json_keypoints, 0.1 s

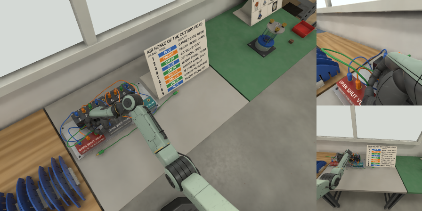R 776 228 72, -28 52 -81, 85 52 5, 0, tips 24 45 128, 25 65 131, 8 52 86, -13 49 76. Base. Camera 384 187 948, 36 -30 -88, -52 -85 7
{"arm": {"points": [808.9, 165.6, 168.7, 767.4, 222.9, 71.3, 784.4, 233.3, 72.2], "thumb": [23.6, 45.3, 127.6], "index": [25.1, 64.7, 130.9], "middle": [8.0, 52.2, 85.7], "ring": [-13.4, 49.1, 76.2]}, "base": [0.0, 0.0, 0.000]}

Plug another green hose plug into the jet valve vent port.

{"arm": {"points": [808.5, 166.7, 167.6, 766.4, 223.7, 70.2, 783.9, 234.4, 71.1], "thumb": [22.3, 45.6, 128.1], "index": [25.1, 64.4, 131.0], "middle": [8.3, 52.4, 86.5], "ring": [-13.5, 49.0, 78.0]}}
